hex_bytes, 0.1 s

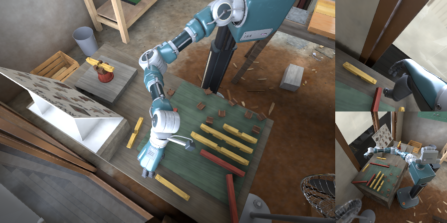R -49 704 139, 1 100 0, -54 1 -84, 42, tips 15 18 124, 24 75 125, 6 75 125, -10 41 67, -21 39 60. Base. Camera 1707, 0 88 47, 100 0 0

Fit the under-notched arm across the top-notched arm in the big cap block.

8888418EC8077F98028F3800800800800800800800800800800800800800800800800800800
